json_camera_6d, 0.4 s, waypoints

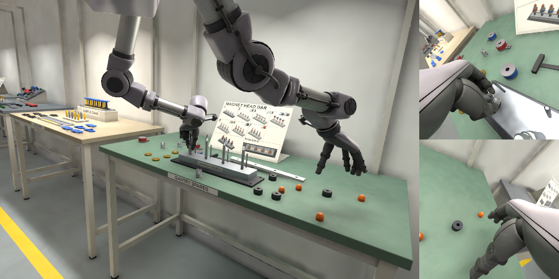R 397 97 776, -5 97 23, 97 0 23, 96, tips 15 -12 123, 26 105 124, 5 106 125, -16 106 122, -40 102 103. L -83 31 1138, -5 97 23, 39 23 -89, 18, tips 15 -30 124, 22 -62 125, 5 -64 126, -12 -42 56, -28 -40 52. Base. Camera 1235, 5 -97 -23
{"right": {"position": [0.397, 0.097, 0.776], "rotation": [-0.225, -0.234, 0.946, 0.973, -0.003, 0.231], "gripper": 0.096, "thumb": [0.015, -0.012, 0.123], "index": [0.026, 0.105, 0.124], "middle": [0.005, 0.106, 0.125], "ring": [-0.016, 0.106, 0.122], "little": [-0.040, 0.102, 0.103]}, "left": {"position": [-0.083, 0.031, 1.138], "rotation": [0.921, -0.040, 0.388, 0.387, 0.230, -0.893], "gripper": 0.018, "thumb": [0.015, -0.030, 0.124], "index": [0.022, -0.062, 0.125], "middle": [0.005, -0.064, 0.126], "ring": [-0.012, -0.042, 0.056], "little": [-0.028, -0.040, 0.052]}, "base": [0.000, 0.000, 0.000]}

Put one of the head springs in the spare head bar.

{"right": {"position": [0.397, 0.097, 0.776], "rotation": [-0.225, -0.235, 0.946, 0.973, -0.003, 0.231], "gripper": 0.096, "thumb": [0.015, -0.012, 0.123], "index": [0.026, 0.105, 0.124], "middle": [0.005, 0.106, 0.125], "ring": [-0.016, 0.106, 0.122], "little": [-0.040, 0.102, 0.103]}, "left": {"position": [-0.083, 0.039, 1.140], "rotation": [0.921, -0.041, 0.388, 0.386, 0.230, -0.893], "gripper": 0.024, "thumb": [0.015, -0.026, 0.124], "index": [0.022, -0.066, 0.125], "middle": [0.005, -0.068, 0.126], "ring": [-0.012, -0.042, 0.057], "little": [-0.028, -0.039, 0.053]}, "base": [0.000, 0.000, 0.000]}
